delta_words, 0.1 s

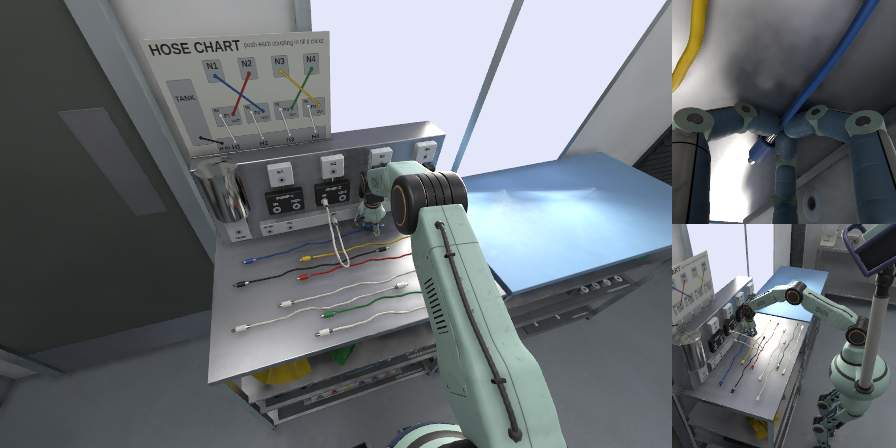R 130 696 674, 6 99 16, -29 -13 95, 3, tips 0 -13 131, 7 5 132, -4 5 131. Base. Head -15 45. Camera 696, 0 71 71, 100 0 0

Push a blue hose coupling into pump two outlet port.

R up 6 tipaway 0 close 3t500505499i493495495m506494495 B500500500 E499500
